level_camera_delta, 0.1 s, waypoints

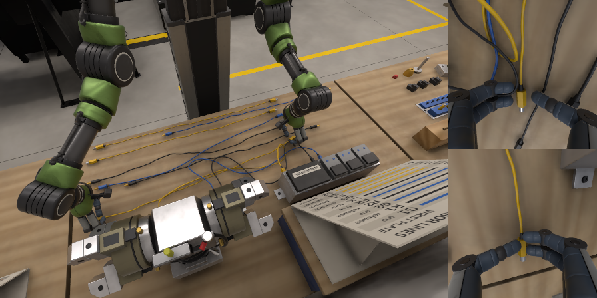R -396 672 180, 7 98 -20, 33 -21 -92, 4, tips 0 -10 128, 12 9 131, -12 12 131. L 258 686 494, 10 98 -19, -47 21 86, 24, tips 0 21 129, 12 -20 130, -12 -20 131. Base. Camera 691, -1 84 55, 100 1 0

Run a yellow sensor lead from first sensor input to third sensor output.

R500501500500498499496t500510494i500490494m500488492 L499490502500498500501t500501502i500499500m500500500 B500500500
